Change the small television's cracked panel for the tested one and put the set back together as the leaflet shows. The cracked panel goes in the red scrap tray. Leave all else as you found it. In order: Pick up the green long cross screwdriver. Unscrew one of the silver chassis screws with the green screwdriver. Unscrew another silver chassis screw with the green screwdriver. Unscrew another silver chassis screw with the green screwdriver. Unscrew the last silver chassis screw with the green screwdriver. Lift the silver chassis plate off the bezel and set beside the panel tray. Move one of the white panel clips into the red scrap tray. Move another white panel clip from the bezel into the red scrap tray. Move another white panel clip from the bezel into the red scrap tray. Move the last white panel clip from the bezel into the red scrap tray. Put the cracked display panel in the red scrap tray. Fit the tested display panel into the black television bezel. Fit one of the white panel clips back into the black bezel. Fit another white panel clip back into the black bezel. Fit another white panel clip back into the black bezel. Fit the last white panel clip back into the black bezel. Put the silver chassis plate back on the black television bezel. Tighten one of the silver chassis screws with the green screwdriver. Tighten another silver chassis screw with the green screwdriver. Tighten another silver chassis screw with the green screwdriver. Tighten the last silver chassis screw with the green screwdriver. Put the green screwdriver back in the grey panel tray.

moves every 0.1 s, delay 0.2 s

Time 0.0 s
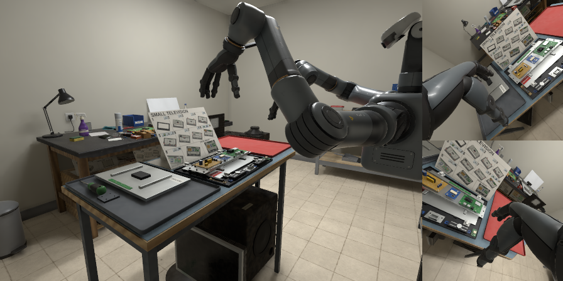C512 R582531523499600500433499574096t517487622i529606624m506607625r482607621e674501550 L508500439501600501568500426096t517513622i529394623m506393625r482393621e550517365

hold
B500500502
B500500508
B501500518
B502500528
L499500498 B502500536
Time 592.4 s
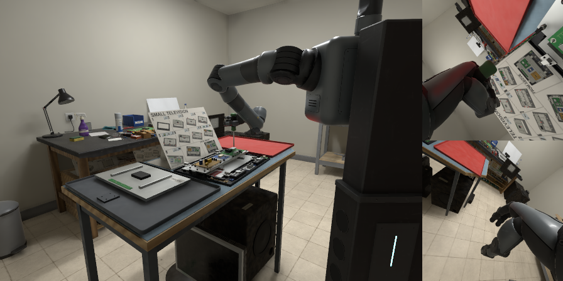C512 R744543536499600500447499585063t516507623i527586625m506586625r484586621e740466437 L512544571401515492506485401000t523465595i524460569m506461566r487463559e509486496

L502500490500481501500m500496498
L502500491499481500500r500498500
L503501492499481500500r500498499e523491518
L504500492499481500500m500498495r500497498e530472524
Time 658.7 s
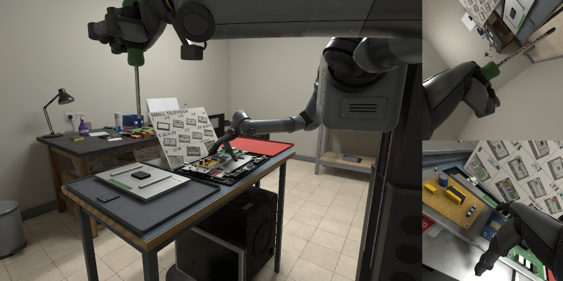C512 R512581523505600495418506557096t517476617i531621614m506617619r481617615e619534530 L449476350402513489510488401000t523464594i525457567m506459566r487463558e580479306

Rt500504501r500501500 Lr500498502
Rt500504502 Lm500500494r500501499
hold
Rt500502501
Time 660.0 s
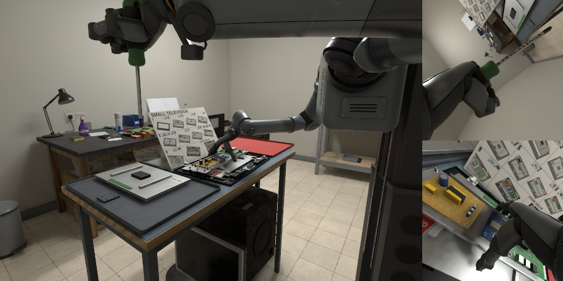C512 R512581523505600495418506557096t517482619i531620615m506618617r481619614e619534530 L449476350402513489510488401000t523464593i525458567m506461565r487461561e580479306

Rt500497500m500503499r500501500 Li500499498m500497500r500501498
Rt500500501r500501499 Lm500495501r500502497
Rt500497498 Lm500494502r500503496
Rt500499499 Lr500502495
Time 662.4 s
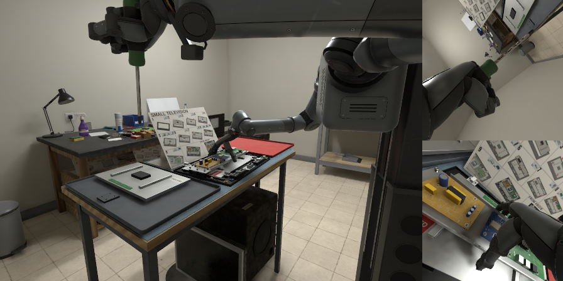C512 R512581523505600495418506557096t517482619i531620614m506619618r481618615e619534530 L449475350402513489510488401000t523464593i525457566m506458567r487465559e580479306

Rt500501501 Lm500504495r500494502
Rt500501500 Lm500505496r500494502
Rt500498498 Lm500503495r500495501
Rt500498499 Lm500501494r500498498
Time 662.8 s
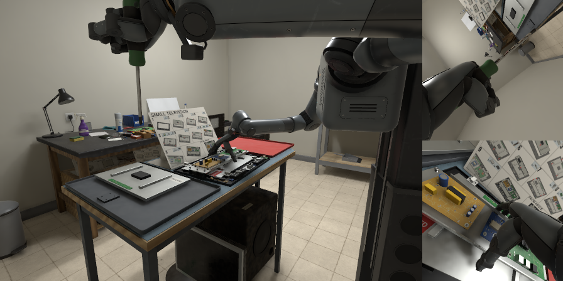C512 R512581523505600495418506557096t517482619i531620614m506619618r481618615e619534530 L449476350402513489510488401000t523464593i525457566m506461566r487461561e580479306

Rt500501501 Lm500499493r500501496
Rt500503502
Rt500501500
Rt500499499 Lm500496499r500505497
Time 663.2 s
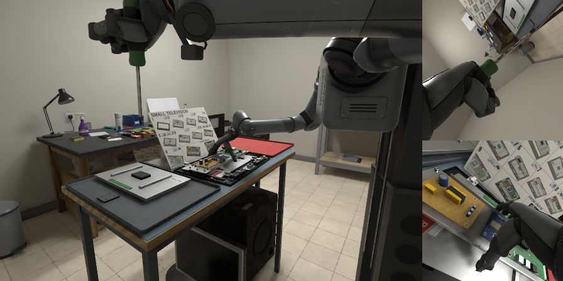C512 R512581523505600495418506557096t517481619i531620614m506619618r481618615e619534530 L449476350402513489510488401000t523464593i525457566m506462565r487460561e580479306

Li500498498m500495500r500506497
Rt500500501 Lm500494501
Rt500501501 Lr500505496
Rt500501500 Lm500497498r500503496
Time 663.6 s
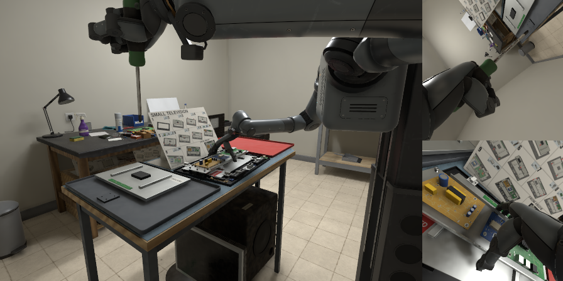C512 R512581523505600495418506557096t517481618i531620614m506619618r481618615e619534530 L449475350402513489510488401000t523464593i525457566m506460566r487463560e580479306

Rt500498498 Lm500501496r500501496
Rt500498499
Rt500500501 Lm500506497r500495501
Rt500502501 Lm500506497r500494502
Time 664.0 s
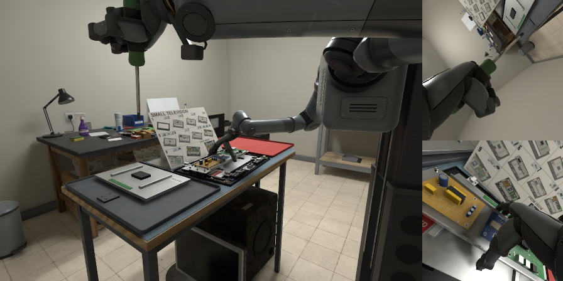C512 R512581523505600495418506557096t517481618i531620614m506619618r481618615e619534530 L449475350402513489510488401000t523465593i525457566m506456566r487465559e580479306

Rt500501500 Lm500507497
Rt500498498 Lm500505496r500495501
Rt500499499 Lm500502495r500498500
Rt500501501 Lm500498495r500500498
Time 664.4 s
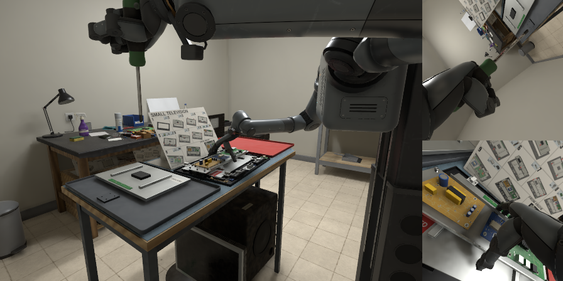C512 R512581523505600495418506557096t517482619i531620614m506619618r481618615e619534530 L449476350402513489510488401000t523464593i525456566m506462566r487460561e580479306

Rt500503502
Rt500502501 Lm500495500r500504498
Rt500499499 Lm500494501r500506497
Lm500494502
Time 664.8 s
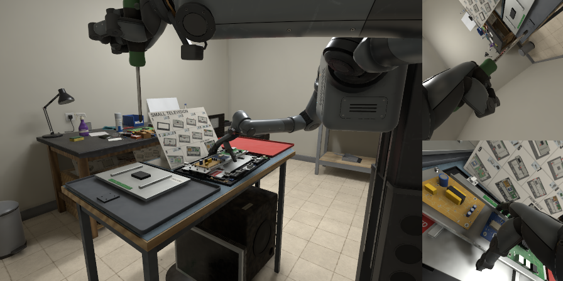C512 R512581523505600495418506557096t517482619i531620614m506619618r481618615e619534530 L449476350402513489510488401000t523464593i525456566m506463565r487460560e580479306

Rt500499500 Lm500495500r500505497
Rt500501501 Lm500498498
Rt500501501 Lm500502498r500501497
Rt500500499
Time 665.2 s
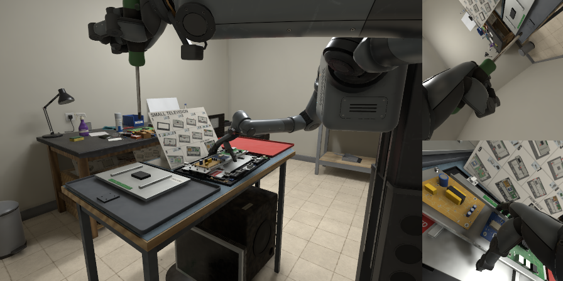C512 R512581523505600495418506557096t517481619i531620614m506619618r481618615e619534530 L449475350402513489510488401000t523465593i525456566m506456567r487464559e580479306

Rt500498499 Lm500506497r500496501
Rt500499499 Lm500506497r500495502
Rt500503502 Lm500506497r500494502
Rt500501501 Lm500504495
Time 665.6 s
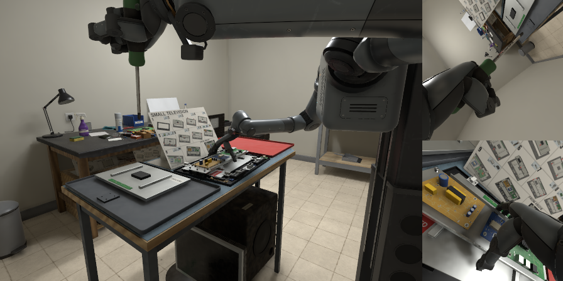C512 R512581523505600495418506557096t517481618i531620614m506619618r481618615e619534530 L449475350402513489510488401000t523465593i525456566m506459566r487463559e580479306

Lm500501495r500498500
Rt500497498 Lm500498495r500501498
hold
Rt500498499
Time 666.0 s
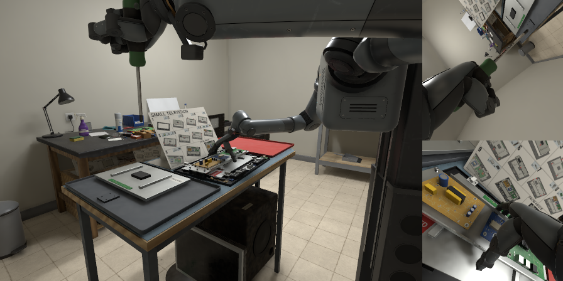C512 R512581523505600495418506557096t517482619i531620614m506619618r481618615e619534530 L449476350402513489510488401000t523464593i525456566m506463565r487460561e580479306

Rt500501501 Lm500495501r500504499
Lm500494502r500505498
Rt500501500 Lm500494503r500506497
Rt500499499 Lm500495500
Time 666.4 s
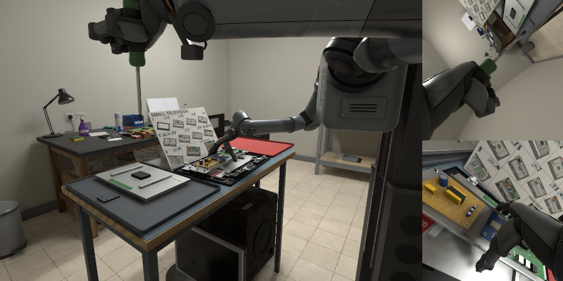C512 R512581523505600495418506557096t517480619i531620614m506619618r481618615e619534530 L449475350402513489510488401000t523464593i525456566m506461566r487462560e580479306

Lm500499499
Rt500501500 Lm500502498r500501499
hold
Rt500502501
Lm500505497r500496501
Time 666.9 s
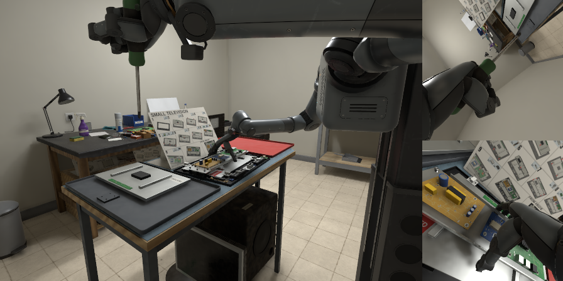C512 R512581523505600495418506557096t517480618i531620614m506619618r481618615e619534530 L449475350402513489510488401000t523465593i525456566m506456566r487465559e580479306

Rt500502501 Lm500505496r500495501
Rt500500501 Lm500505496r500495502
Rt500499500 Lm500503494r500496501
Lm500500494r500499500
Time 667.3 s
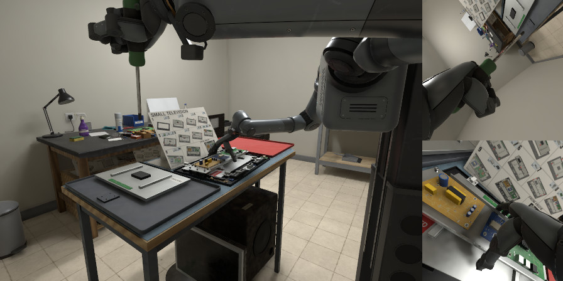C512 R512581523505600495418506557096t517482619i531620614m506619618r481618615e619534530 L449476350402513489510488401000t523465593i525456567m506461566r487462560e580479306

Rt500497498 Lm500498495r500501499
hold
Rt500499499
Rt500501500 Lm500495500r500504499
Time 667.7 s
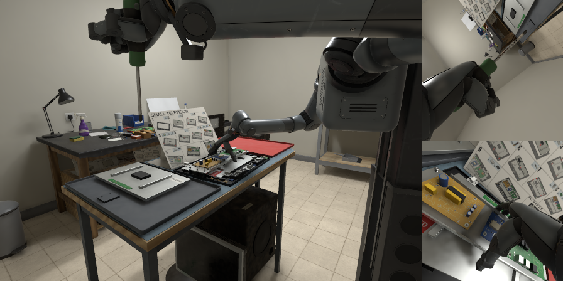C512 R512581523505600495418506557096t517481619i531620614m506619618r481618615e619534530 L449476350402513489510488401000t523465593i525456566m506463565r487460560e580479306

Rt500502501 Lm500494502r500505498
Lm500494502r500505498
Lm500495500r500505498
Lm500499498r500503498
